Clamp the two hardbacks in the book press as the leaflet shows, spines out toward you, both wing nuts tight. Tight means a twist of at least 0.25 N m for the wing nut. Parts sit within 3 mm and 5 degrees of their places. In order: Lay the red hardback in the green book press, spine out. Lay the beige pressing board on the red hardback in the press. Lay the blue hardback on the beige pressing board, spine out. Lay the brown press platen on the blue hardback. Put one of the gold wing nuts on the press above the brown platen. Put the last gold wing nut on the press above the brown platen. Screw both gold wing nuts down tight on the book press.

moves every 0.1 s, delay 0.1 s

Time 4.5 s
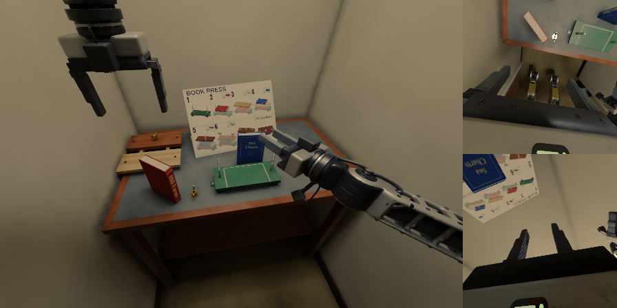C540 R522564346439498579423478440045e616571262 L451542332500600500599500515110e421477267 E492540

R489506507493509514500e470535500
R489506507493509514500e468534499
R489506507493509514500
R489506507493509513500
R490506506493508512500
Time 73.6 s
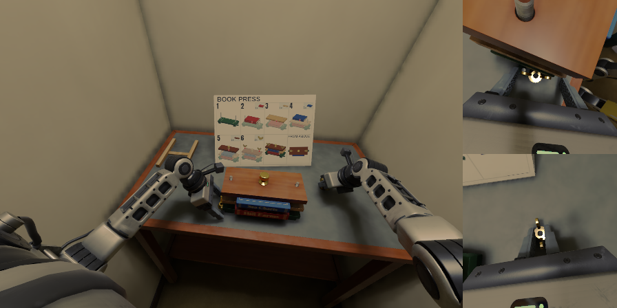C540 R589633365491586551599500517018e576566270 L491632339550587503506500400078e425598278 E526540

L500500500500500500460
L500500501500500500490
L500500501500500500490
L500500500500500500490
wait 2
R500499500
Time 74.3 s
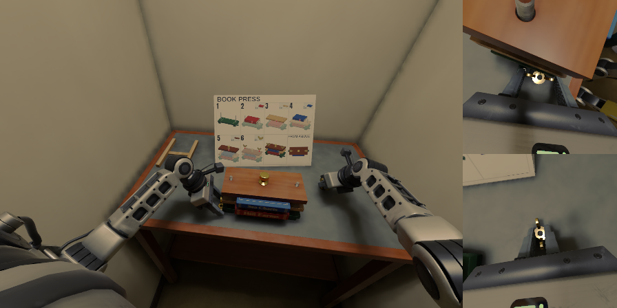C540 R589633365491586551599500517018e576566270 L491632339550587503506500400056e425598279 E526540

R500493500
R500485500 L499500500
R500483500 L495499501501502500500
R500485500 L489498501501504500500
R500490500 L483498501500505500500
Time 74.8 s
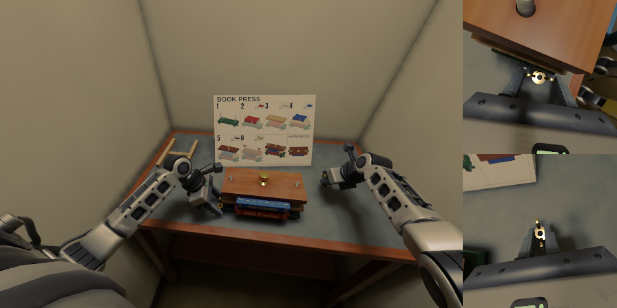C540 R589627365491586551599500517018e578569267 L490632339550587502504500400056e424598279 E526540

R500494501 L480499501499507500500
L478499502500508500500
L478500502500507500500
L483501501500505500500
L489502500500504500500
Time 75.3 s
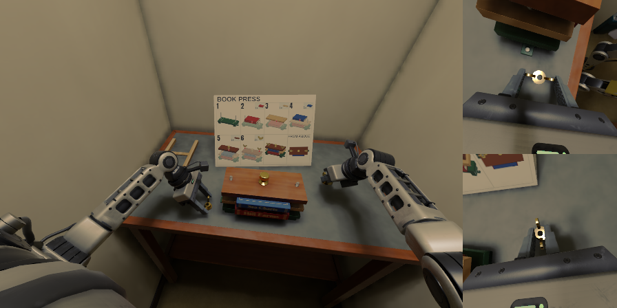C540 R589625365491586551599500517018e579569267 L479631340550587495491500400056e418594280 E526540

L494502500
hold
hold
L500500500
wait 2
R488490493500493500500 L500500500500500500520
R476479486500485500500
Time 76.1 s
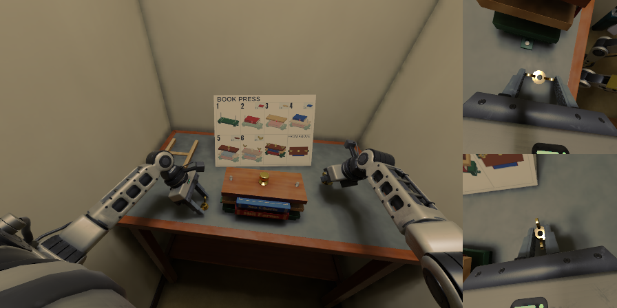C540 R589625365491586551599500517018e579569267 L477632340550587494489500401056e416593280 E526540

R473476482500482500500
R473477483500481500500
R474479484500481500500
R474480485500481500500 L499498500
R476482486499482500500 L498487500
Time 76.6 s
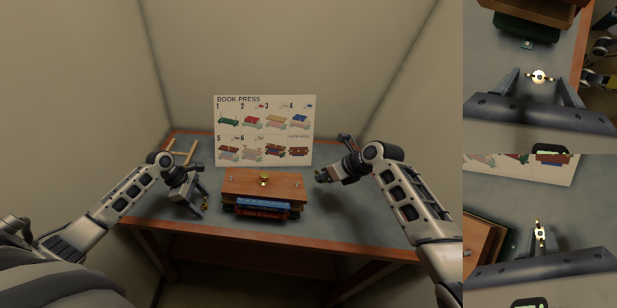C540 R575613356476585546588499547018e583576260 L476632340550587494489500401076e416593280 E526540

R477483487499482501500 L496477501500498500493e497498502
R478484488500481501500 L497479502500493501500
R480485488500481500500 L500487502499487501493
R480486488500482500500 L501494502499484502500
R480488489500482500500 L502497502499482502493
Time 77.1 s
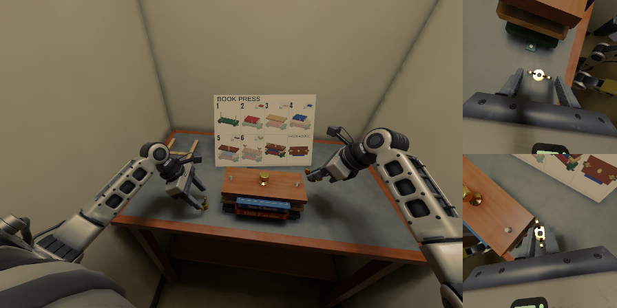C540 R563604349462586534567500574018e584575260 L475623341549587499499499400062e415592279 E526540

R481489489499482500500 L502497502499481502500
R482490490499483500500 L502497502500482502492
R483492491500484501500 L502497502500482502500
R485495492500485501500 L501498501499482502497e509507491
R490499494500490500500 L501499500499482501500
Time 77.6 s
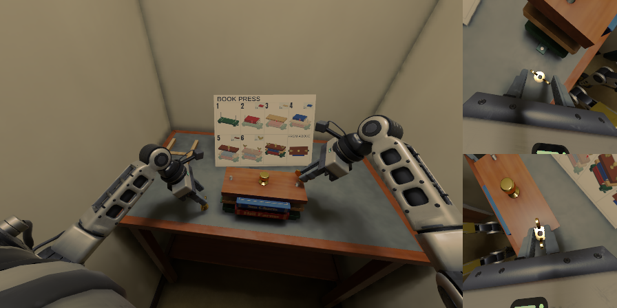C540 R553598343452586520539500592018e583572263 L476621342543589514534499406047e417595275 E526540

R494503496500494500500 L501499500500482501500
R497504498 L500500500500481502500
R499502500 L500501499500481502500
R500501500 L500502499501482502500
L499502498501482502500
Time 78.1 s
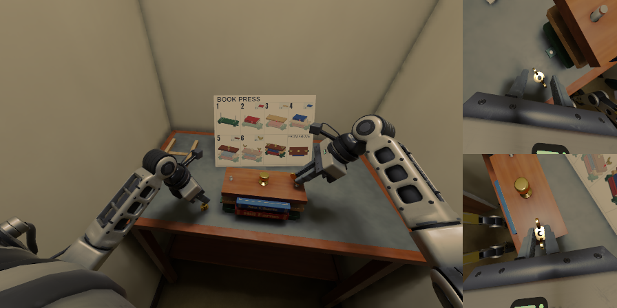C540 R549599341450586514528500596018e582571264 L477621342533590528565500424044e422599270 E526540

L500502498501482501500
L500502498501482500500
L500501498501482500500
L500502498502482499500
L500502498502482499500
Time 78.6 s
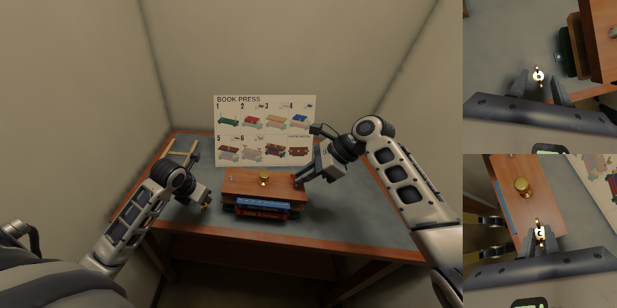C540 R549599341450586514528500596018e582571264 L476622341520590539587502451044e429603265 E526540

L500501498503482498500
L500501498503483498500
L500501498502485498500
L500500499502490499500
L500500499501495500500
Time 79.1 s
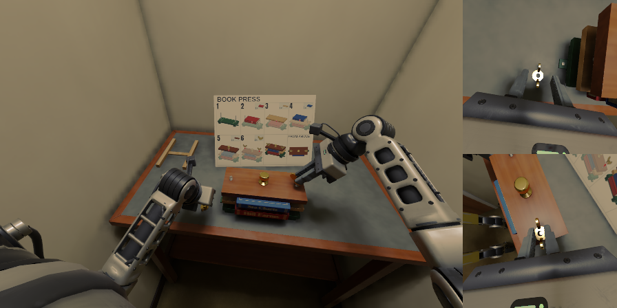C540 R549599341450586514528500596018e582571264 L476623340509587548598500481044e437605258 E526540

hold
hold
hold
R499501500
R499503500
R500505500
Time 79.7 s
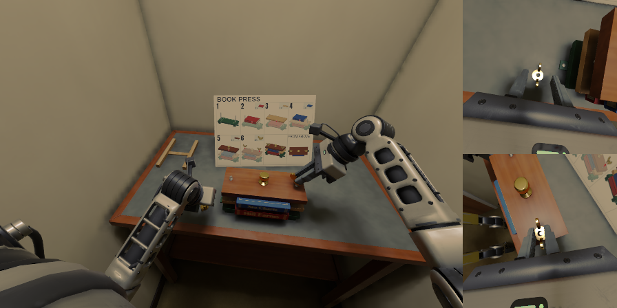C540 R549600341450586514528500596018e582571264 L476623339507587549599500486044e438606257 E526540

R500505500
R500504500
hold
R500501500
hold
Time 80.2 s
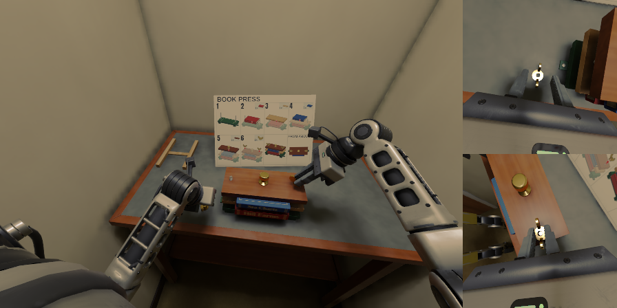C540 R549602341450586514528500596018e582572264 L476623339507587549599500486044e438606257 E526540

hold
R499500500500506500500
R499500501500512500500
R500500501500514500500
R500500501500515500500
R500500501500515501500
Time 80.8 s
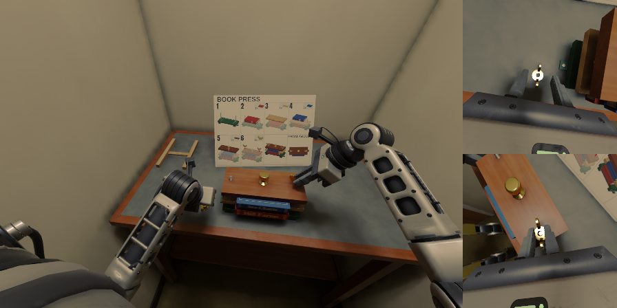C540 R549602341454586523544500590018e582575261 L476623339507587549599500486044e438606257 E526540

R500500501500515501500
R500500501500515500500
R500500501500514500500
R500500500500508500500
hold
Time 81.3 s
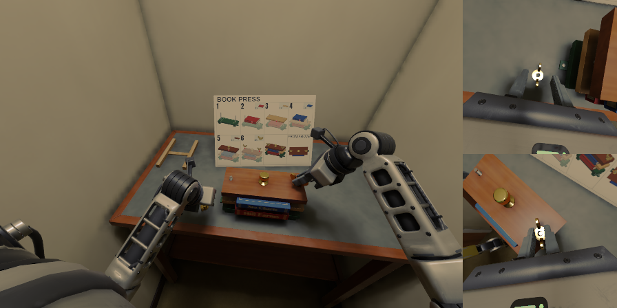C540 R550602342462586534567500574018e582580257 L476623339507587549599500486044e438606257 E526540

hold
R499500500500500500528 L500513502
L501524505500499500500
L501523504
L500516503
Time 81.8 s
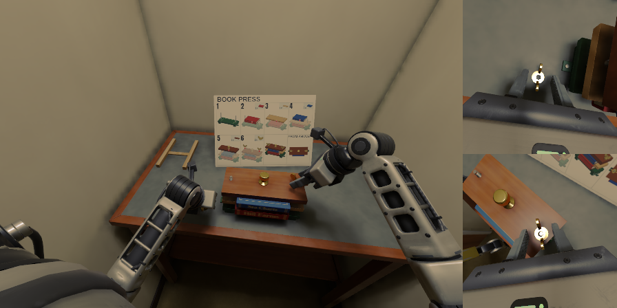C540 R549602342462586535567500574046e582581256 L477630341506587549599500487044e438606256 E526540

L500509501
hold
L500500500
L500499500500500500460
L500500500500500500460
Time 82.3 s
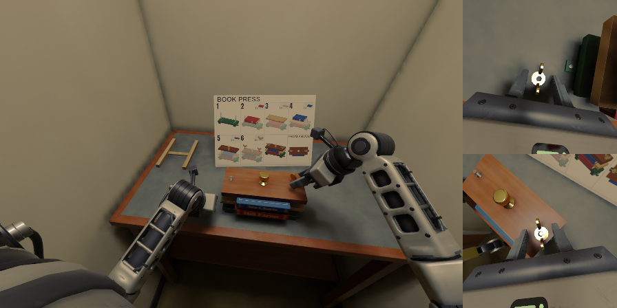C540 R549602342462586535567500574046e582581256 L477633341506587549599500487044e438606255 E526540

L500500500500500500460
L500500500500500500482
R501498500
R502486499
R502475498499500499506
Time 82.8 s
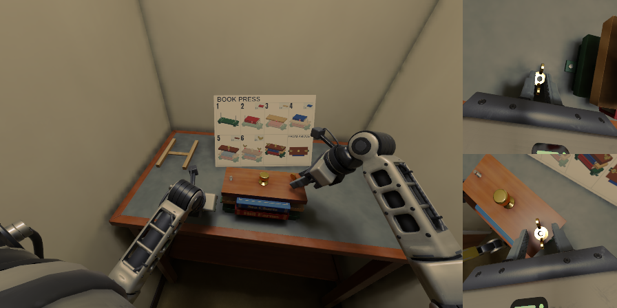C540 R550601342462586534567500574046e582580256 L477633341506587549599500487018e438606255 E526540

R502477496495500496500
R501486495491500492510
R501494495488500489500
R501498495487500488500 L500499500
R502500496487500487500 L500492500
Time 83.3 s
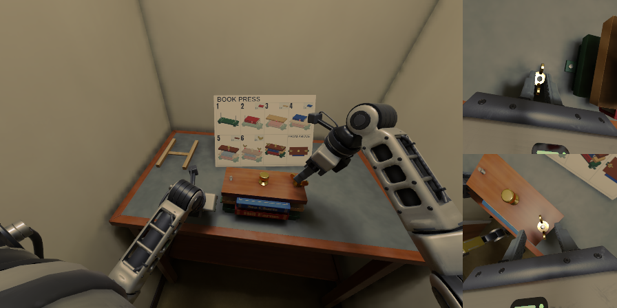C540 R551592339474594522567502574056e582572263 L477633341506587549599500487018e438606255 E526540

R502501498488500486500 L500485500
R500506503488500486500 L499483501
R499511507489500487500 L499485500
R499514506494500491500 L500490500
R499515503498500496500 L501495500
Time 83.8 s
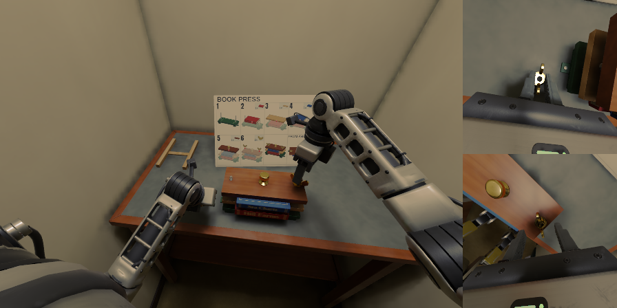C540 R551596340498600500568501574056e574561273 L476626341506587549599500487018e439606257 E526540

R500512501
R500506500
R500502500
L500500500
hold
hold
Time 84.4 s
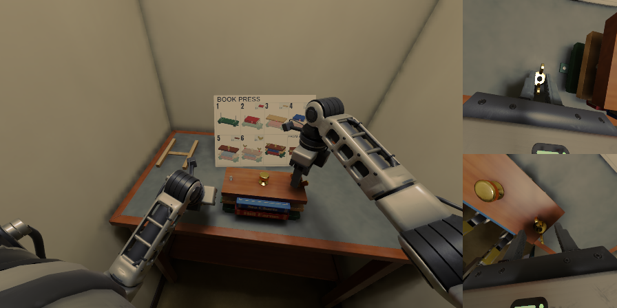C540 R551600341500600500568500573056e571561274 L477625341506587549599500487018e439606258 E526540

L506480503498507499500
L512461506497514497500
L516455507496516497500
L518457507497516498500
L525465508500516499500
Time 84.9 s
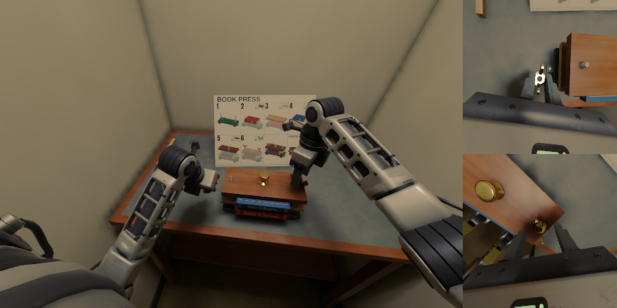C540 R551600341500600500568500573056e571561274 L482609344518589543595496468018e440605269 E526540

L532473509502516500500
L535481507503515501500
L532487504504513502500
L522496502503509501500
L511502501501505500500
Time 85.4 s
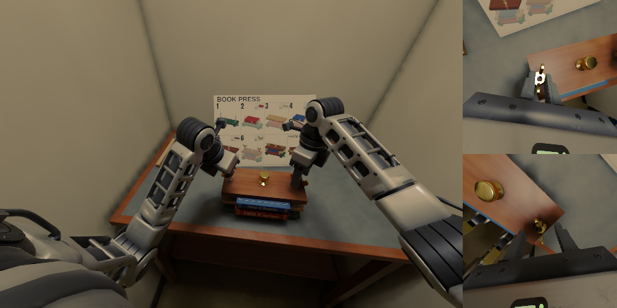C540 R551600341500600500568500573056e571561274 L498598347528587540582500443018e448600286 E526540

L504503501
L501502500
hold
L500500500
hold
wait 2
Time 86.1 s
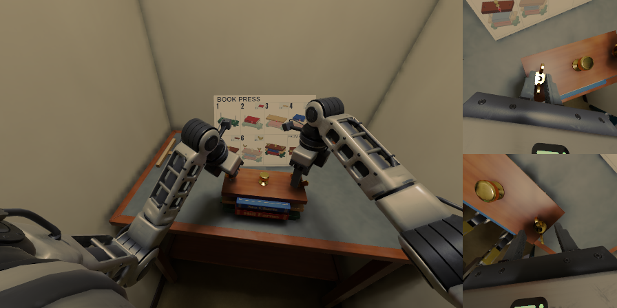C540 R551600341500600500568500573056e571561274 L500599348529587540581500441018e449600287 E526540

L500502500
L500504501
L499505500
L499506500
L500504500
L500502500
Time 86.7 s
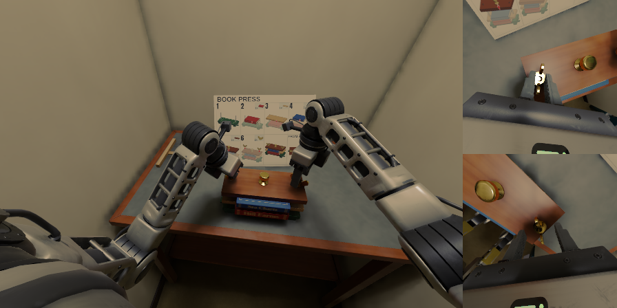C540 R551600341500600500568500573056e571561274 L500601348529587540581500441018e448601285 E526540

hold
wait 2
L501501500500507500500
L501501500500513500500
L501500500500515500500
L501500500500515500500
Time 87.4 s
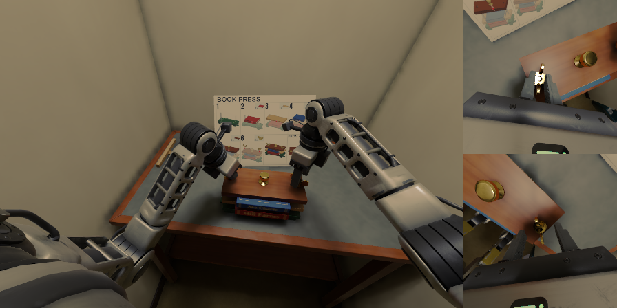C540 R551600341500600500568500573056e571561274 L500602348533587536575500434018e446600286 E526540

L501500500501515500500e495498504
L501500500501514500500
L501500500500514500500
L501500500500514500500
L501500500500509500500
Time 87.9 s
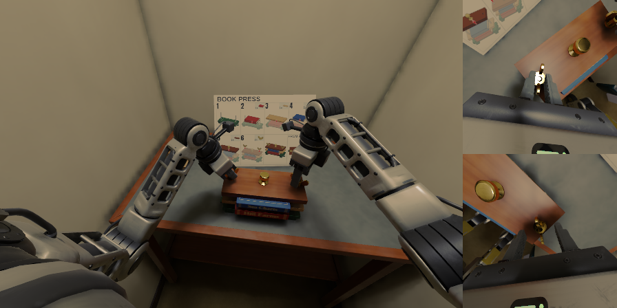C540 R551600341500600500568500573056e571561274 L500601347541587526554500416018e443598289 E526540

hold
hold
L501500500500499500528
hold
hold
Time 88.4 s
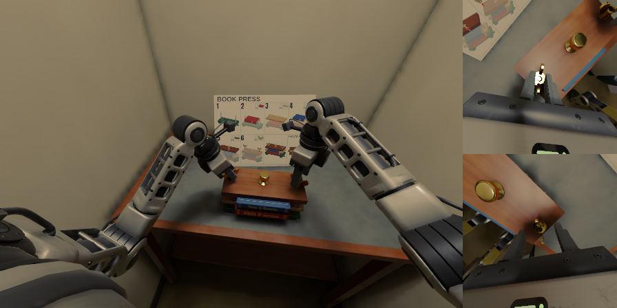C540 R551600341500600500568500573056e571561274 L501601347543587523547500412022e442598290 E526540

hold
L499498500
L498487500e492493510
L498475499500500501508e486484522
L499477498497501504500e491480528
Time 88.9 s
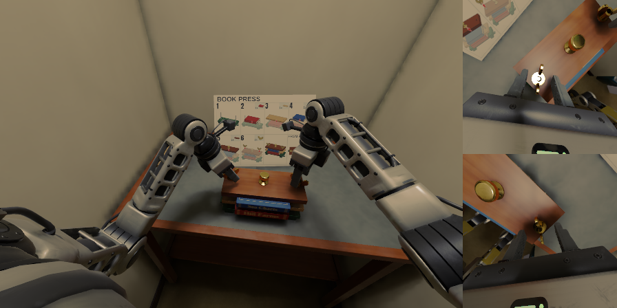C540 R551600341500600500568500573056e571561274 L500599347543587523547500412046e440596292 E526540

L500485498493500508506e499478530
L501495500491500512500e504477529
L501503501490500515500e506477527
L500506500491499516500e502474526
L499505500493499516500e497469527
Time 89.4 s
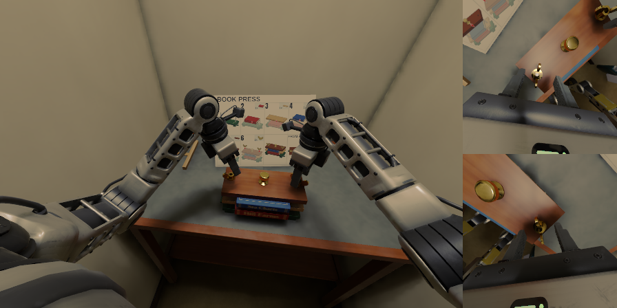C540 R551600341500600500568500573056e571561274 L501593347527596511547497412056e439585307 E526540

L498505500494499515500e498470523
L498507500495499512500e500476517
L499510499497499508500e500486509
L499512500498499505500e499494504
L499508500e498496502
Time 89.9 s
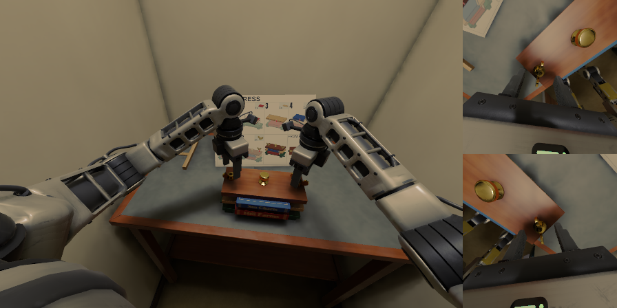C540 R551600341500600500568500573056e571561274 L500597347502600501550500413056e439571318 E526540

L500504500e497496502
L501501500500500500500
L500500500
hold
hold
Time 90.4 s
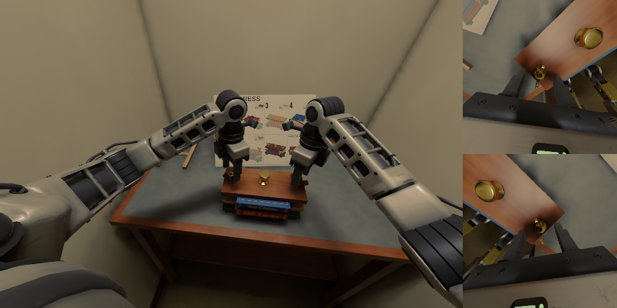C540 R551599341500600500568500573056e571561274 L500599347500600500550500413056e438569319 E526540

R496500496500499500500 L497500504500501500500
R494500493 L493500507500502500500e493492502
R496500495 L485500505e482488502
R499500497 L478500503e474487500
R503500488 L479500509e478485501
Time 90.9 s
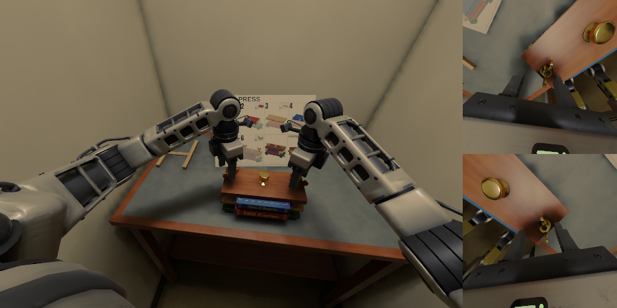C540 R549599339500600500567500574056e572562273 L495599349500600500549500413056e434567319 E526540

R506500479e521510487 L486500518e488484503
R499501477e521507488 L498500523e502486507
R487501481e511503494 L509500524
R477501492e501494502 L519500517
R474500503e493486510 L525500507
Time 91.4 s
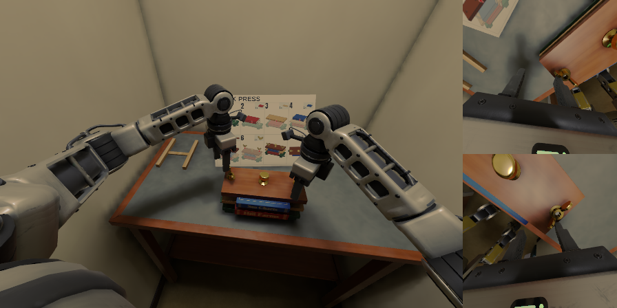C540 R547600329500600500567500574057e579566268 L492600358500600499548499412056e431560321 E526540

R479500515e485484514 L525500495
R487500524 L519500484
R500499525 L506500478e495501499
R513499520 L495501475e482496498
R522500509 L483501481
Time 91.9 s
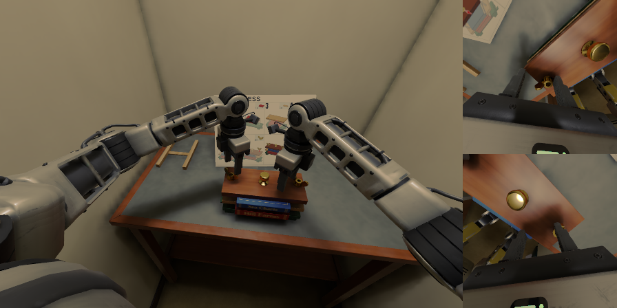C540 R541600338500600499567501574055e572558275 L500599352500600500549500413056e437560323 E526540

R526500498 L475501491
R523500485 L475501503
R515501476 L481500514
R501501475e520509487 L493500521
R487501480e511503493 L504500525
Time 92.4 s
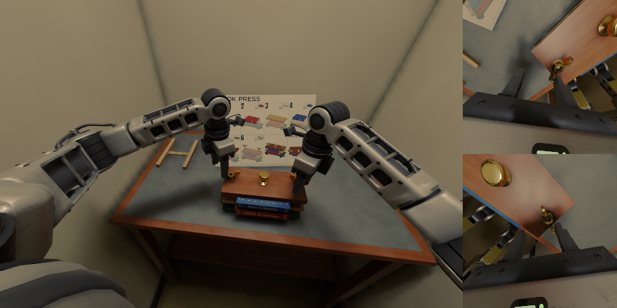C540 R550600333500600500567500574057e580560271 L490600352500600500548500413057e426558320 E526540

R477500492e496499502 L516500520
R474500503e484496509 L523500511
R478500515 L525499500
R486500524 L522500488
R500500525 L510500480
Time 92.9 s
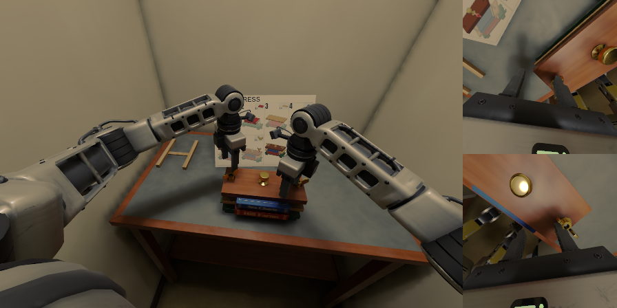C540 R540600334500600499567500574056e578560272 L499600358500600500548500413055e436558324 E526540

R513500520 L499501475
R522500508 L487501478
R526500497 L478501486
R523500485 L475501498
R514500476 L478500509
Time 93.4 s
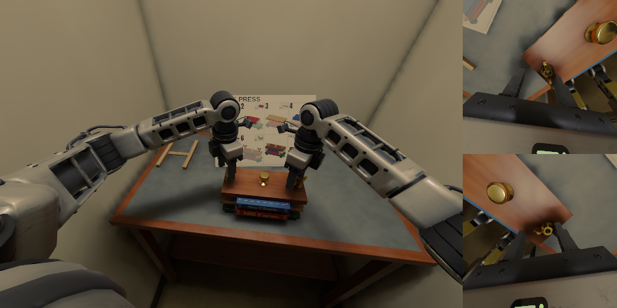C540 R548600338499600500567501574056e576556274 L495600348500600500549500413056e431560321 E526540

R500501475 L487500519
R488501480 L498500525
R477501492 L511500523
R473500504 L521500515
R478500515 L526500504
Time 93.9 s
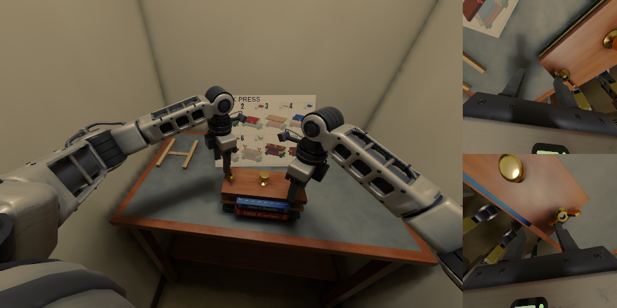C540 R544601330500600500568500574057e582562269 L493601358500600499548499412056e431558322 E526540

R486500523 L524500493
R500500524 L515500483
R513500520 L505500476
R522500509 L493500476
R526500497 L481500482
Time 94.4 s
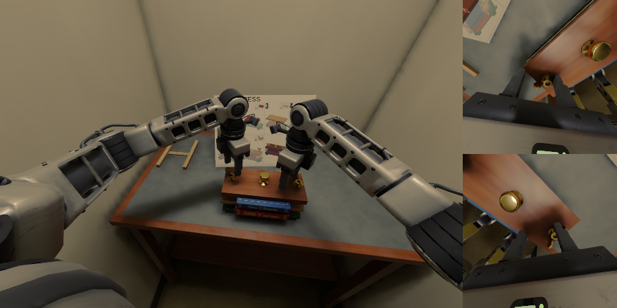C540 R543601340500600499567501574055e573556275 L500600352500600501548501412056e437560323 E526540

R522500485 L475501493
R514500476 L475501504
R500501475e519510487 L483500515
R487501480 L494500522
R478501492 L507500524
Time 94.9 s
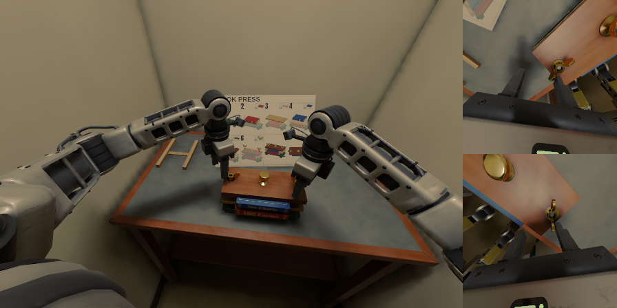C540 R549601331500600501567499574057e583560270 L490601353500600500548500412057e427560320 E526540

R474500504 L518500519
R478500516 L524500509e523497508
R486500523 L525500498
R500500524 L519500486
R513500520 L509500478
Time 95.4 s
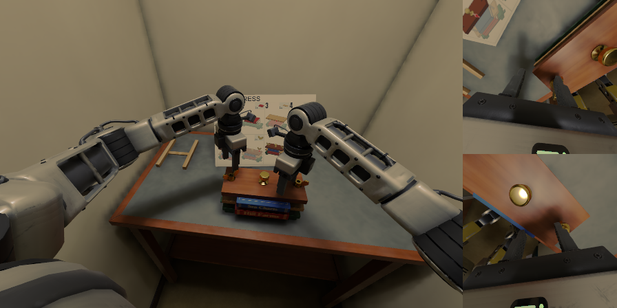C540 R540601336500600499567501574056e575558274 L499600358500600500548500413055e437558324 E526540

R522500509 L498501475
R526500497 L485501479
R522500485 L476501489
R514500476 L474501499
R501501475 L480500511
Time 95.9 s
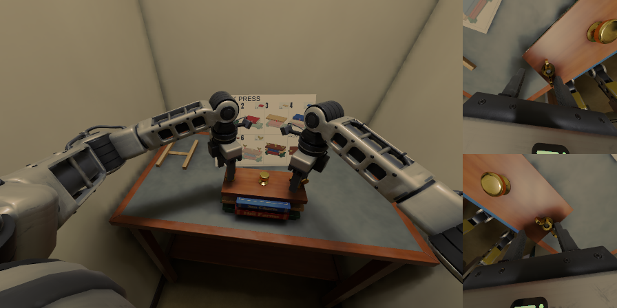C540 R550601336500600500567500574056e579557273 L494601349500600500549500413056e430560321 E526540

R488501479 L489500520
R478501491 L501500525
R473501503 L513500523
R477501515 L522500513
R486500523 L526500502
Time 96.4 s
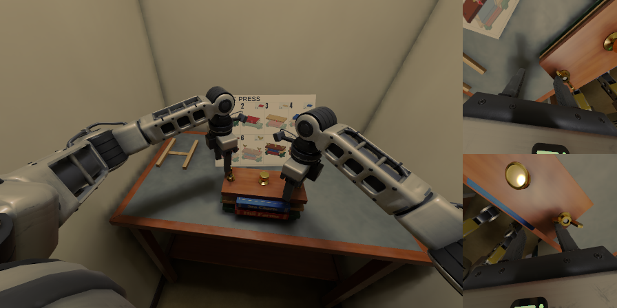C540 R542601331500600500568500574056e580561271 L493601359500600499548500413056e431559322 E526540

R500500524 L522500490
R513500520 L514500481
R523500509 L502500476
R526500499501500500491 L493501476500501500490
R522504499 L494505481
